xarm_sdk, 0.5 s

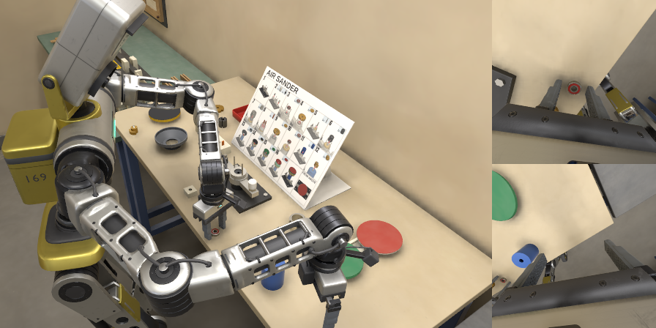R 487 -452 161, 0 0 -100, 0 -100 0, 110. L 333 -77 15, 0 0 -100, -82 -58 0, 46. Base. Camera 220 -947 934, 18 77 -62, 97 -22 0
right.set_servo_cartesian([486.9, -451.8, 161.3, 180.0, 0.1, -0.1])
right.set_gripper_position(850)
left.set_servo_cartesian([333.5, -76.5, 14.6, -180.0, -0.2, -54.7])
left.set_gripper_position(359)
base.move(0.0, 0.0, 0.0)

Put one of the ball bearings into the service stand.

right.set_servo_cartesian([487.1, -451.4, 161.4, 180.0, 0.1, -0.1])
left.set_servo_cartesian([334.2, -76.1, 19.9, -180.0, -0.2, -54.8])
left.set_gripper_position(105)
base.move(-0.2, 0.0, 0.0)
